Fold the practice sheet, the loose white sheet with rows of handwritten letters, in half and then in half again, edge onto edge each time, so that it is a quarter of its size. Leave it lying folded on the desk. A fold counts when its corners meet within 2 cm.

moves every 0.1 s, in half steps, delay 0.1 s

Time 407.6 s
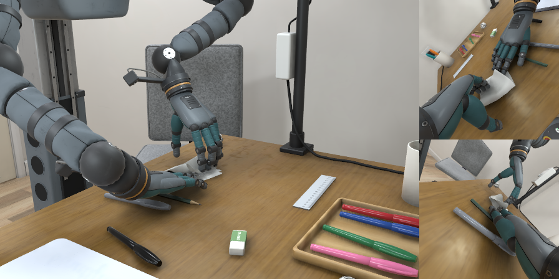C517 R477593431517597518543476587033t555604574i526647593m504657597r482646597l460623585e412521430 L487577474497600503436495577081t515501624i521405625m504405625r488405621l472404607e515497535

hold
L498502501m501502500
L498502501
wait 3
L499502503500502500500
L500502500500504500500m500502500
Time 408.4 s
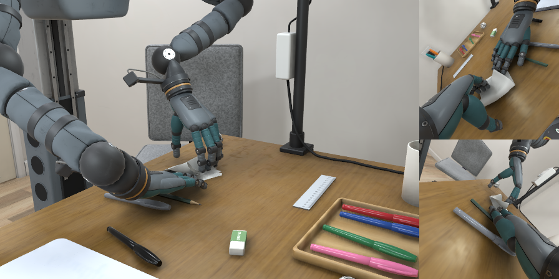C517 R477593431517597518543476587033t555604574i526647593m504657597r482646597l460623585e412521430 L487577474497600503436496576081t515501624i521405625m504405625r488405621l472404607e515498535

L502500499500506500500i499501500
L503500496501506502500m500501500
L503502496501506502500
L503500496500508500500
